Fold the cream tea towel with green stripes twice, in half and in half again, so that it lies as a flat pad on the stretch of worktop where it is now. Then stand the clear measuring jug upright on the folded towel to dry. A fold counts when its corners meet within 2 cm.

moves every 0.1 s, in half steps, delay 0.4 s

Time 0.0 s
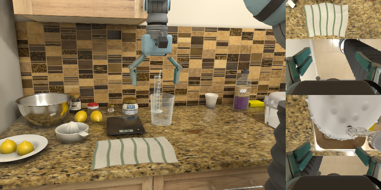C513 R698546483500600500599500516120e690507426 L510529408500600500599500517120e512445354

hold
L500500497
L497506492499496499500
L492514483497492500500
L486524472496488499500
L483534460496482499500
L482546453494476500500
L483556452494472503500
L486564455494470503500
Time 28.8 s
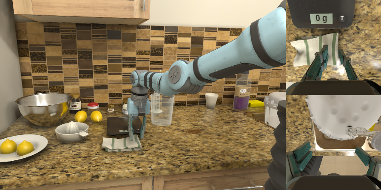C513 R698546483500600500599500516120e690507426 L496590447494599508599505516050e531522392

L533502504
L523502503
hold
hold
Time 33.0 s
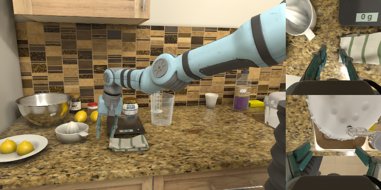C513 R698546483500600500599500516120e690507426 L466582437480596519596516521040e519517383

L583526524493510484500
L576540517493510484500
L551544509494506489500
L525538503499504493500
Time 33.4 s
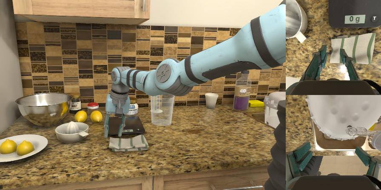C513 R698546483500600500599500516120e690507426 L479583442487598517598511516040e523521385

L514524494
L516508487
L530500473
L547500459
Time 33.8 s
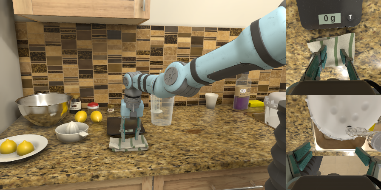C513 R698546483500600500599500516120e690507426 L490591445494599513599504511040e528521390

L559500449
L558502448
L542502460
L525498477
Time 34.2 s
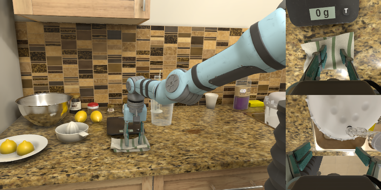C513 R698546483500600500599500516120e690507426 L495592442495599514599504510040e528534380

L506474492496498496500
L489452497492498494500
L456456496489496494500
L428476493486494494500
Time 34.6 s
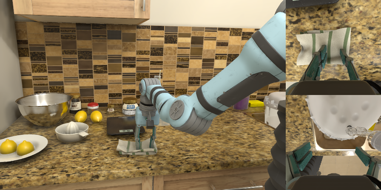C513 R698546483500600500599500516120e690507426 L505592433494599514599504510040e529542368

L412492491483494494500
L412498491484494496500
L442498493490496499500
hold
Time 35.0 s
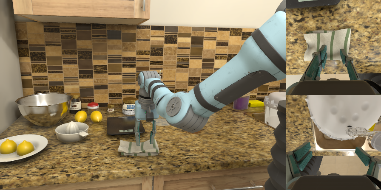C513 R698546483500600500599500516120e690507426 L500585432497600509599502512040e525535374

hold
hold
hold
hold
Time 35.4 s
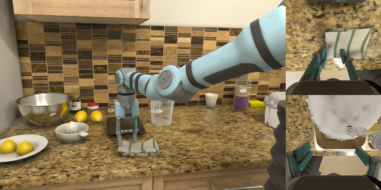C513 R698546483500600500599500516120e690507426 L486585430502600500599498516040e522523383

L507506484500516500500
L516512470500530500500
L514528472500526500500
L507540487
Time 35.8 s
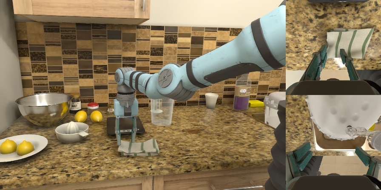C513 R698546483500600500599500516120e690507426 L486585430500600500599500516040e522523382

L503538497
L501522501
L500486508503500500500
L499458518507500501500
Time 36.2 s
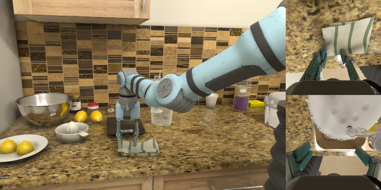C513 R698546483500600500599500516120e690507426 L488589426499600500600501501040e522530377

L499456544513500504500
L500476565518500504500
L501498578521502504500
L500514574520500506500
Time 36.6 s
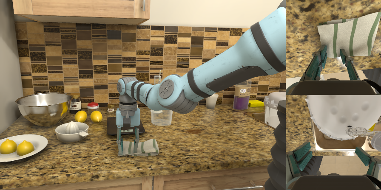C513 R698546483500600500599500516120e690507426 L488590427500600501600500501040e522529377

L500530551513500504500
L499538524508500503500
L499526507
L500506503501500501500
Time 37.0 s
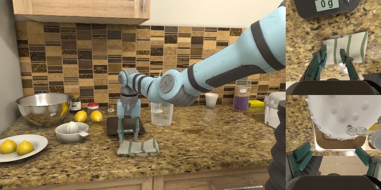C513 R698546483500600500599500516120e690507426 L488587439497599513600503500040e525524385

L511474503497498500500
L528452506493498499500
L559462509486496497500
L590488511482494496500
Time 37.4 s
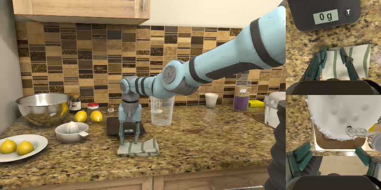C513 R698546483500600500599500516120e690507426 L488592444496598517600504501040e526520389

L607508511480494494500
L600516510482496493500
L566514504486498494500
hold
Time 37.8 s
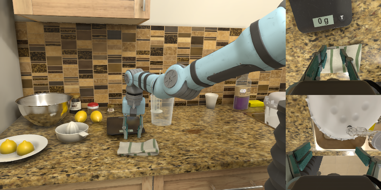C513 R698546483500600500599500516120e690507426 L496585446497599511600503503040e531526389

hold
hold
hold
hold
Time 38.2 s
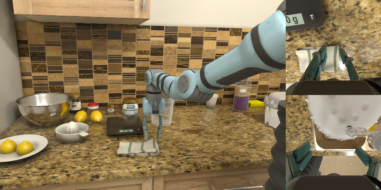C513 R699546483500600500599500516120e690507426 L513588448499600500600501505040e538527393

L506514500497500500500
L508528500
L513526501
L517512503500500500500
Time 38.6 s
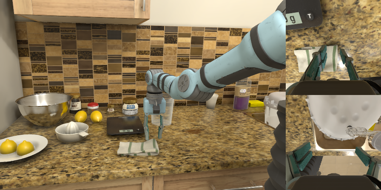C513 R698546483500600500599500516120e690507426 L512588447500600500600500505040e538527393

L523504503
L525502500
L520500500
hold
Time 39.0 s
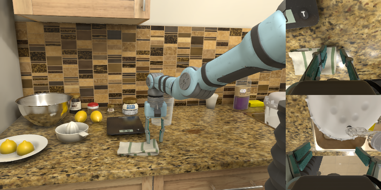C513 R698546483500600500599500516120e690507426 L514592448500600498600500505040e539526394

hold
hold
L499466501506496503505
L499428504511492506500
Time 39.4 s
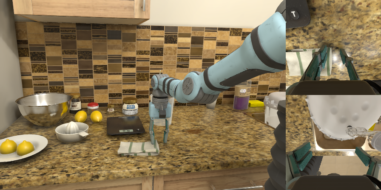C513 R698546483500600500599500516120e690507426 L519592448500600498600500505040e541529394

L500402508521486510500
L501400516530480510500
L501398524535476510500
L499398530537476511500
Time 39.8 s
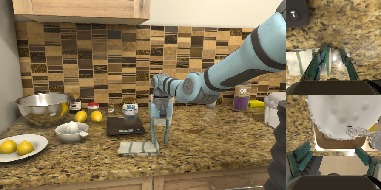C513 R698546483500600500599500516120e690507426 L518588448498600501600501507045e541532391

L497402537538478510500
L497402545540478509500
L496412561541478507500
L494430576542478506500
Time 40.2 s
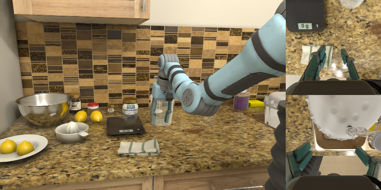C513 R698546483500600500599500516120e690507426 L519567452489597522597506522045e540536386

L493454595544478504500
L491476605544482504500
L491492610535486504500
L491498607525492503500
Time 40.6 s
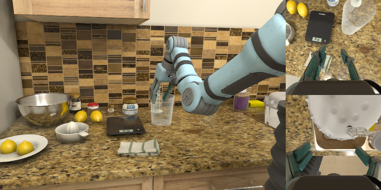C513 R698546483500600500599500516120e690507426 L518548462477586546592504539045e542534390

L493500592514496503500
L494498574
L499496544
hold
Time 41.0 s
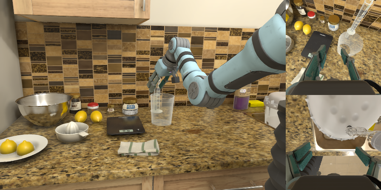C513 R698546483500600500599500516120e690507426 L516544484469573562587495549045e547527397

hold
hold
hold
hold
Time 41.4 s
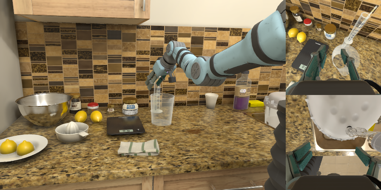C513 R698546483500600500599500516120e690507426 L515545497468570564586494550045e549518403

L496536507506500503500
L493568513510500504500
L493586513507500504500
L494580511
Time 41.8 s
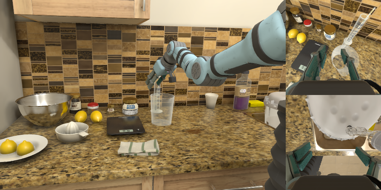C513 R698546483500600500599500516120e690507426 L515544497468569565586493550045e549518403

L496564507
L499542504
L501522501
hold
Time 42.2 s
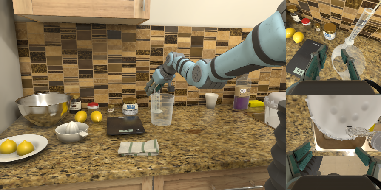C513 R698546483500600500599500516120e690507426 L513557499466566567586493550045e549519403

hold
hold
L500500500500500500460
L500500500500500500460
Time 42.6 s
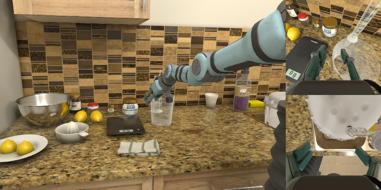C513 R698546483500600500599500516120e690507426 L513565500466566567586493550045e550515405

L500500500500500500460
hold
hold
L500498497500500500460
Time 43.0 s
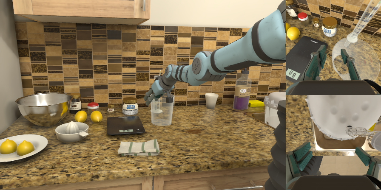C513 R698546483500600500599500516120e690507426 L513565500466566567586493550045e550515405

hold
L500500500
hold
L500500500
